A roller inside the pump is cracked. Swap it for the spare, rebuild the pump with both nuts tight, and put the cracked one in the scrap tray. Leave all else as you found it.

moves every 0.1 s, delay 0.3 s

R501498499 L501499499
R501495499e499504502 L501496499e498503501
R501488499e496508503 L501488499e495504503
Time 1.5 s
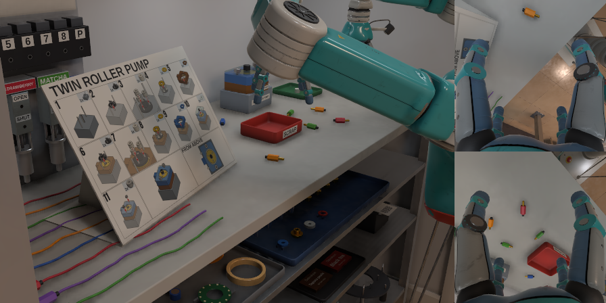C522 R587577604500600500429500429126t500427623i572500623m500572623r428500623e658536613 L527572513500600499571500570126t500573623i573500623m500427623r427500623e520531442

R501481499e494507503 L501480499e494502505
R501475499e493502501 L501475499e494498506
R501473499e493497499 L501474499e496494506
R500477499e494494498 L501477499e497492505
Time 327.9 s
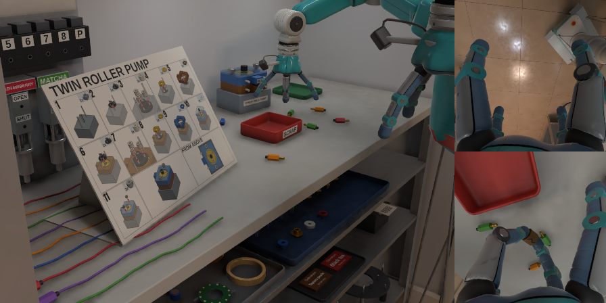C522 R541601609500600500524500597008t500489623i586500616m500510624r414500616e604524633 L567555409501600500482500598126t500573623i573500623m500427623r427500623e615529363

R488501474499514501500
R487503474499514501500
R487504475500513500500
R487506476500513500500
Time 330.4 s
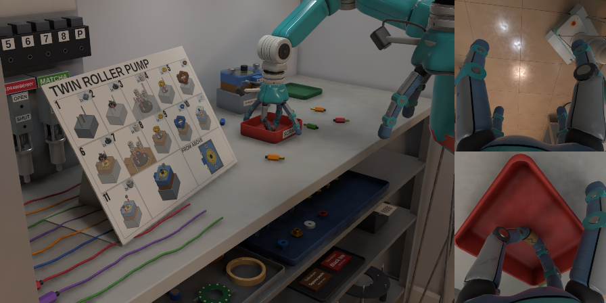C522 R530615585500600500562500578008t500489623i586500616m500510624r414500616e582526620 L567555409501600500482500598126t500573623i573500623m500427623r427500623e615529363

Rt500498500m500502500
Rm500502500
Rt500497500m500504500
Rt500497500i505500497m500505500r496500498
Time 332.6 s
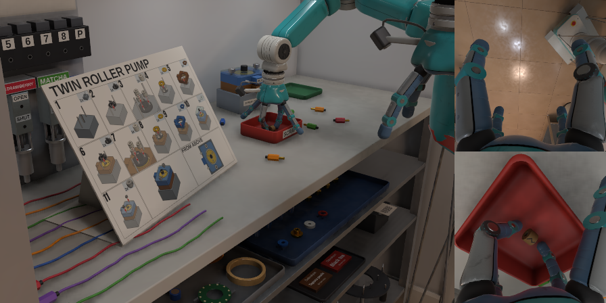C522 R530615585500600500562500578033t500476623i596500609m500523623r408500612e582526620 L567555409501600500482500598126t500573623i573500623m500427623r427500623e615529363

R501468500t500497500m500504500
R505465499m500503500
R510463498t500497500m500504500
R515462497t500495500m500506500
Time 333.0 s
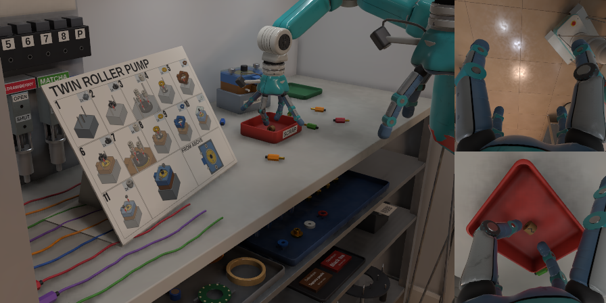C522 R530606585500600500562500578035t500476623i596500609m500524623r408500612e585523622 L567555409501600500482500598126t500573623i573500623m500427623r427500623e615529363

R519464496t500496500m500504500
R520470496t500491500m500508500
R518475496e514491504
R517479497t500496500e514483500
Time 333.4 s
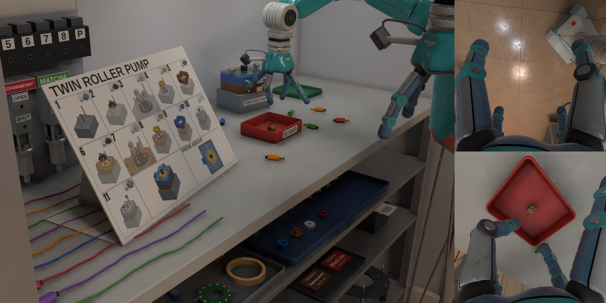C522 R535590584500600500562500578045t500471623i596500609m500529623r408500612e593519625 L567555409501600500482500598126t500573623i573500623m500427623r427500623e615529363

R516481497t500496500m500506500e513479497
R514485498e511481496
R508492499500501500500m500503500
R502497500r498500498
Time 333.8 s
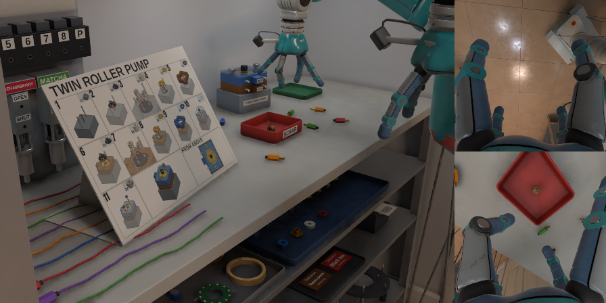C522 R542580582500600500562500578059t500464624i596500609m500536623r408500612e599513626 L567555409501600500482501598126t500573623i573500623m500427623r427500623e615529363

hold
hold
Rr498500498
hold
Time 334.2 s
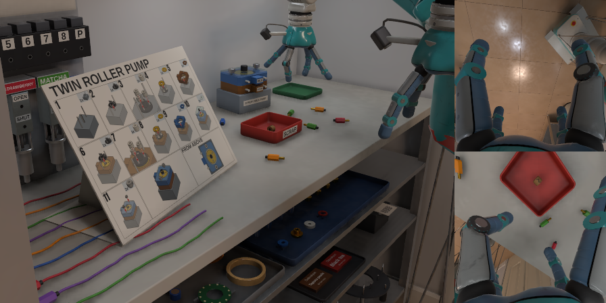C522 R545578582500600500563500578065t500461624i596500609m500539623r408500612e601510626 L567555409501600500482500598126t500573623i573500623m500427623r427500623e615529363

hold
Rr496500497
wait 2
Rr497500497
Rr497500497
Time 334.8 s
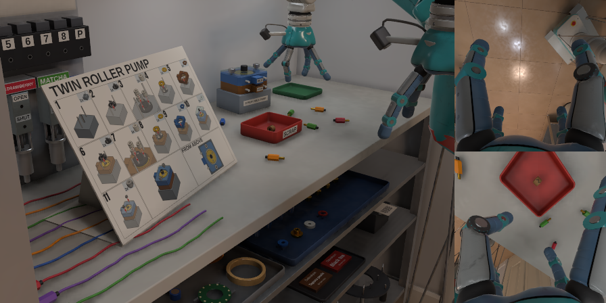C522 R545578582500600500563500578065t500461624i596500609m500539623r409500613e601510625 L567555409501600500482500598126t500573623i573500623m500427623r427500623e615529363

Rr497500497
hold
hold
hold
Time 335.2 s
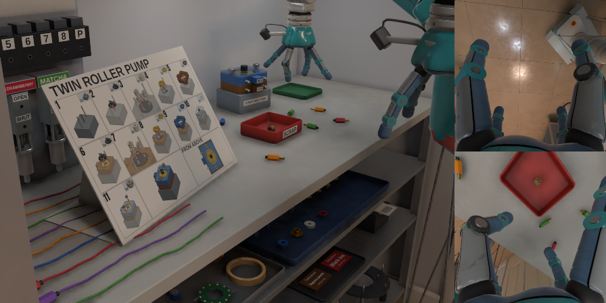C522 R545578582500600500563500578065t500461624i596500609m500539623r407500611e601510625 L567555409501600500482500598126t500573623i573500623m500427623r427500623e615529363

hold
hold
hold
hold
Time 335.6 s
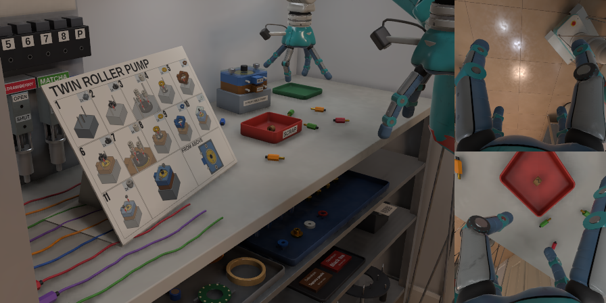C522 R545578582500600500563500578065t500461624i596500609m500539623r407500611e601510625 L567555409501600500482500598126t500573623i573500623m500427623r427500623e615529363

done
